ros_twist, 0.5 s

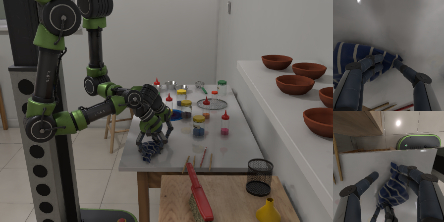R 350 -97 53, 0 1 -100, -100 -8 0, 43, tips 0 -30 146, 12 30 146, -12 30 147. L 379 74 22, 0 -1 -100, 77 64 0, 22, tips 0 20 146, 12 -19 146, -12 -19 146. Base. Camera 507 -1347 728, -7 93 -37, 100 7 -1

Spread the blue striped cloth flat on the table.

right_twist: {linear: {x: 0.000, y: 0.000, z: 0.000}, angular: {x: 0.00, y: 0.00, z: 0.00}}
right_gripper: {position: 0.043}
right_thumb: {thumb_x: 0.000, thumb_y: 0.000, thumb_z: 0.000}
right_index: {index_x: 0.000, index_y: 0.000, index_z: 0.000}
right_middle: {middle_x: 0.000, middle_y: 0.000, middle_z: 0.000}
left_twist: {linear: {x: 0.000, y: 0.000, z: -0.015}, angular: {x: 0.00, y: 0.00, z: 0.00}}
left_gripper: {position: 0.022}
left_thumb: {thumb_x: 0.000, thumb_y: 0.002, thumb_z: 0.000}
left_index: {index_x: 0.000, index_y: 0.000, index_z: 0.000}
left_middle: {middle_x: 0.000, middle_y: 0.000, middle_z: 0.000}
cmd_vel: {linear: {x: 0.000, y: 0.000}, angular: {z: 0.000}}
